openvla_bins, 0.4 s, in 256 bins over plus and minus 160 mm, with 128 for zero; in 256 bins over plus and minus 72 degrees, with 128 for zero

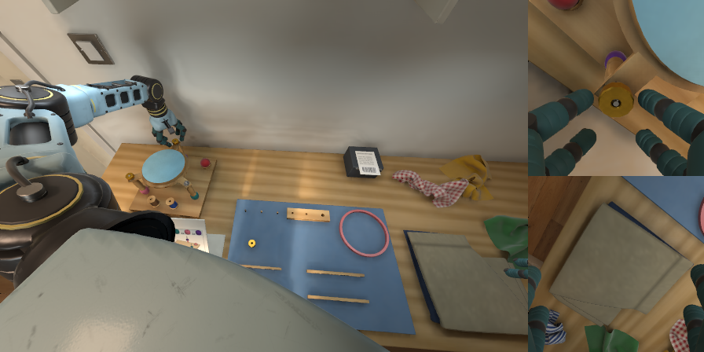R 542 230 368, 0 53 85, -52 -72 46, 112, tips 19 -66 131, 19 66 131, -19 66 131, -19 -66 131. L -356 -148 783, -4 49 87, -80 50 -32, 33, tips 19 25 131, 19 -25 131, -19 -24 131, -19 25 131. Base. Head 29 57. Camera 717, 0 -54 -84

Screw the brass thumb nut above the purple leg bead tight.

128 128 128 128 128 128 255 128 128 128 128 128 128 128 128 128 128 128 128 123 133 125 128 98 80 76 128 128 128 128 128 128 128 128 128 128 128 128 128 128 128 128 128
